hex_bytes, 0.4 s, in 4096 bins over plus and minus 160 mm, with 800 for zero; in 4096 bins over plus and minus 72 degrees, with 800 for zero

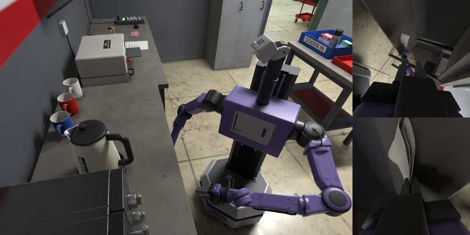R -203 1284 825, -68 56 -48, 45 83 32, 8. L 117 940 531, -76 50 41, -44 -86 24, 24. Camera 1613, 0 66 75, 100 0 0

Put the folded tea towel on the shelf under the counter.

7FD80D716800800800C88800800800800800800BE9
